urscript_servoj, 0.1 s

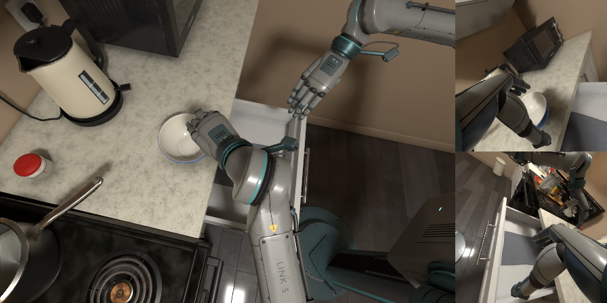R joints 126 19 62 66 4 -86 -37, 555 20 1017, 0 -1 -100, -11 99 -1, 93, tips 15 -10 122, 21 103 119, 4 105 123, -13 105 119, -28 102 98. L joints 108 69 95 96 -78 -70 48, 633 292 1046, 27 -15 -95, -96 6 -28, 93, tips 15 10 122, 21 -104 119, 4 -105 123, -13 -106 119, -28 -102 98. Torso joints 673. Camera 461 439 1480, 27 -29 -92, -66 -75 5
servoj([2.2039, 0.3235, 1.0766, 1.1484, 0.0630, -1.5042, -0.6381]) # right
rq_move(0) # right
set_thumb([0.015, -0.010, 0.122]) # right
set_index([0.021, 0.103, 0.119]) # right
set_middle([0.004, 0.105, 0.123]) # right
set_ring([-0.013, 0.105, 0.119]) # right
set_little([-0.028, 0.102, 0.098]) # right
servoj([1.8851, 1.2011, 1.6665, 1.6690, -1.3619, -1.2278, 0.8292]) # left
rq_move(0) # left
set_thumb([0.015, 0.010, 0.122]) # left
set_index([0.021, -0.104, 0.119]) # left
set_middle([0.004, -0.105, 0.123]) # left
set_ring([-0.013, -0.106, 0.119]) # left
set_little([-0.028, -0.102, 0.098]) # left
set_torso([0.673])

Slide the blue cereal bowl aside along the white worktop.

servoj([2.2027, 0.3247, 1.0760, 1.1508, 0.0614, -1.5014, -0.6398]) # right
servoj([1.8417, 1.1918, 1.7209, 1.6645, -1.4159, -1.3006, 0.8342]) # left
set_index([0.021, -0.103, 0.119]) # left
